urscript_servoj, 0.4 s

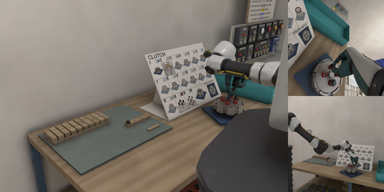R joints 15 46 65 7 -88 92, 349 -688 101, 0 0 -100, -31 -95 0, 1, tips 15 35 124, 16 57 125, 7 45 63, -10 43 56, -22 42 50. Torso joints 439. Base. Camera 19 395 512, 56 -74 -37, -80 -60 -1
servoj([0.2644, 0.8046, 1.1345, 0.1188, -1.5309, 1.6040])
rq_move(253)
set_thumb([0.015, 0.035, 0.124])
set_index([0.016, 0.057, 0.125])
set_middle([0.007, 0.045, 0.063])
set_ring([-0.010, 0.043, 0.056])
set_little([-0.022, 0.042, 0.050])
set_torso([0.439])
set_base([0.000, 0.000, 0.0000])

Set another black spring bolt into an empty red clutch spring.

servoj([0.2621, 0.8047, 1.1350, 0.1208, -1.5301, 1.6050])
rq_move(235)
set_thumb([0.015, 0.030, 0.124])
set_index([0.016, 0.062, 0.126])
set_ring([-0.011, 0.043, 0.055])
set_base([0.000, 0.000, -0.0005])
